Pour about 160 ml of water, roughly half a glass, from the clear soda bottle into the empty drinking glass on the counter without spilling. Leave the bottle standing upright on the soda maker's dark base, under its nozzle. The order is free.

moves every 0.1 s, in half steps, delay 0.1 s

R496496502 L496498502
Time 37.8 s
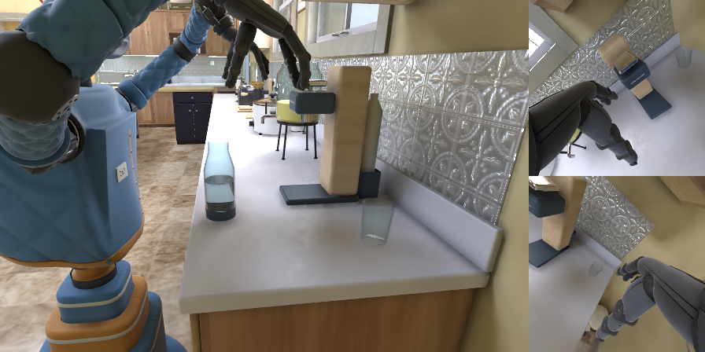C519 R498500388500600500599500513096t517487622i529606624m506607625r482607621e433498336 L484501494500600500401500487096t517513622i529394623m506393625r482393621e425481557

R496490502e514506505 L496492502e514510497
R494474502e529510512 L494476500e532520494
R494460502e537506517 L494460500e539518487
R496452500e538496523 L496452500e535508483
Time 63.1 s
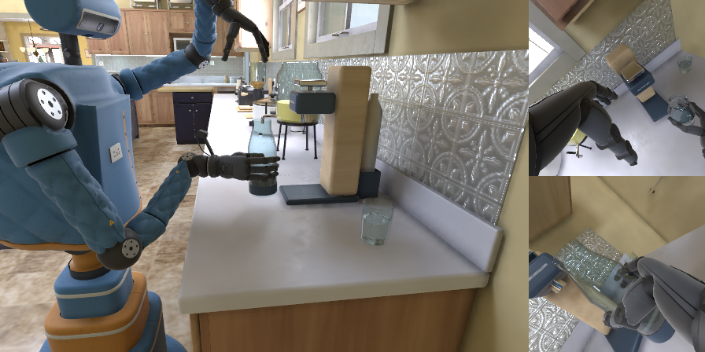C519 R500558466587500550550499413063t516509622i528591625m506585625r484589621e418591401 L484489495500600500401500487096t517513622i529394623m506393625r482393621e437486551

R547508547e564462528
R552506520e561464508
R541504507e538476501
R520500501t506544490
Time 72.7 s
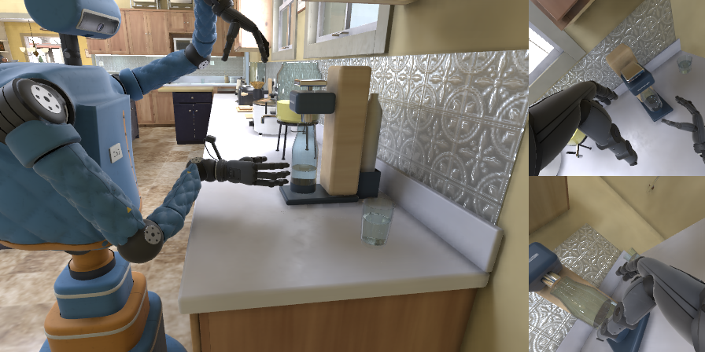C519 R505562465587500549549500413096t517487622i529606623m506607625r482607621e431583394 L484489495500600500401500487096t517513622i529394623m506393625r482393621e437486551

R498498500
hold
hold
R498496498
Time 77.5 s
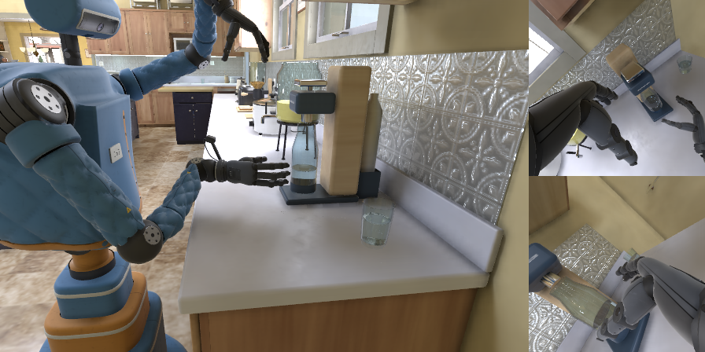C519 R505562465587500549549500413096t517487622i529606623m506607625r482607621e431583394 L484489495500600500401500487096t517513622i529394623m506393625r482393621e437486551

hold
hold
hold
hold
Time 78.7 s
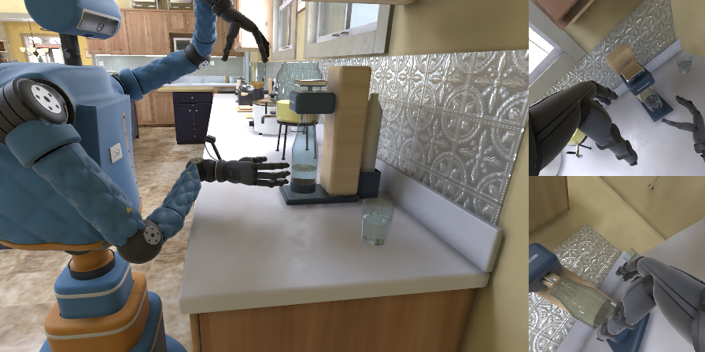C519 R505562465587500549549500413096t517487622i529606623m506607625r482607621e431583394 L484489495500600500401500487096t517513622i529394623m506393625r482393621e437486551

hold
hold
hold
hold
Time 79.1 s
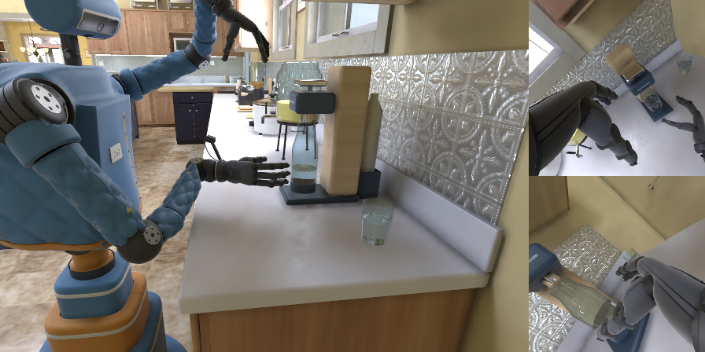C519 R505562465587500549549500413096t517487622i529606623m506607625r482607621e431583394 L484489495500600500401500487096t517513622i529394623m506393625r482393621e437486551

done
